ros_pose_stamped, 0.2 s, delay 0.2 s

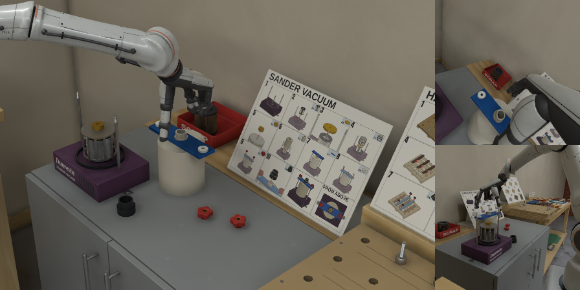R 602 -378 193, 0 0 -100, 100 9 0, 136, tips 21 -14 176, 34 148 177, 9 148 178, -14 57 93, -30 56 85. Base. Camera -686 -1413 1114, 70 50 -51, 59 -81 1
pose: {position: {x: 0.6024, y: -0.3784, z: 0.1930}, orientation: {x: -0.675, y: -0.738, z: 0.001, w: 0.001}}
gripper: {position: 0.1363}
thumb: {thumb_x: 0.0212, thumb_y: -0.0142, thumb_z: 0.1757}
index: {index_x: 0.0335, index_y: 0.1475, index_z: 0.1774}
middle: {middle_x: 0.0088, middle_y: 0.1476, middle_z: 0.1780}
ring: {ring_x: -0.0137, ring_y: 0.0574, ring_z: 0.0934}
little: {little_x: -0.0300, little_y: 0.0556, little_z: 0.0848}
base: {forward: 0.0000, left: 0.0000, turn_left: 0.000}

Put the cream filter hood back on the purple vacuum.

pose: {position: {x: 0.6021, y: -0.3771, z: 0.1745}, orientation: {x: -0.675, y: -0.738, z: 0.001, w: 0.001}}
thumb: {thumb_x: 0.0213, thumb_y: -0.0143, thumb_z: 0.1757}
index: {index_x: 0.0340, index_y: 0.1472, index_z: 0.1770}
middle: {middle_x: 0.0088, middle_y: 0.1481, middle_z: 0.1779}
ring: {ring_x: -0.0138, ring_y: 0.0572, ring_z: 0.0935}
little: {little_x: -0.0296, little_y: 0.0556, little_z: 0.0850}
base: {forward: -0.0001, left: 0.0000, turn_left: 0.000}
